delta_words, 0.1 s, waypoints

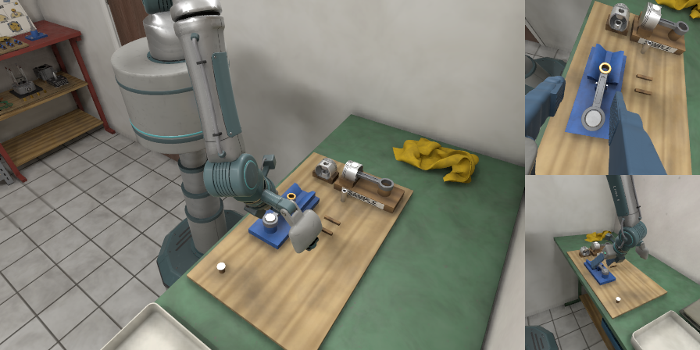R 27 583 558, 38 81 45, 76 -1 -65, 68. Camera 675, -3 65 76, 100 4 0

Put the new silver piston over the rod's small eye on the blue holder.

R right 35 up 9 away 42 tipaway 0
